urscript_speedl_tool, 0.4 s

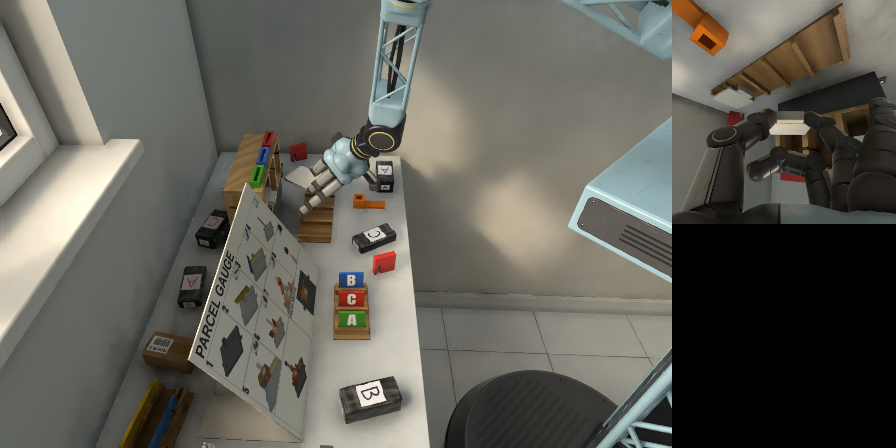R -33 711 960, -49 79 37, -63 -3 -77, 35, tips 0 -21 179, 30 113 166, 0 37 182, -30 -25 119. Base. Camera 840, 0 67 74, 100 0 0

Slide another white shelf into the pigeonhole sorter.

speedl(in_tool([-0.014, 0.007, -0.008, -0.27, -0.03, -0.34]), a=5)
rq_move(221)
set_thumb([0.000, 0.000, 0.000])
set_index([0.000, 0.000, 0.000])
set_middle([0.000, 0.000, 0.000])
set_ring([0.000, 0.000, 0.000])
set_base([0.000, 0.000, 0.000])
